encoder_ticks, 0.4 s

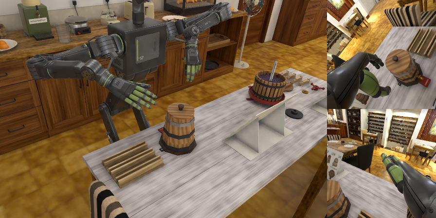R joints 125 101 -115 125 -80 40 -156, 418 -303 1131, 21 54 -81, 95 7 29, 30, tips 56 104 74, 27 143 96, 4 154 102, -18 145 97, -40 123 85. L joints 124 47 -109 142 73 -55 70, 337 70 1095, 0 -5 -100, -82 57 -3, 60, tips 15 -10 124, 23 -84 125, 6 -85 125, -10 -40 66, -21 -39 60. Torso joints 467. Base. Camera 1118 -848 1679, -60 58 -55, 68 74 4
3472,3192,738,3467,1142,2504,269,30,56,104,74,27,143,96,4,154,102,-18,145,97,-40,123,85,3456,2588,804,3665,2883,1418,2839,60,15,-10,124,23,-84,125,6,-85,125,-10,-40,66,-21,-39,60,467,0,0,2048

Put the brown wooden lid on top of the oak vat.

done
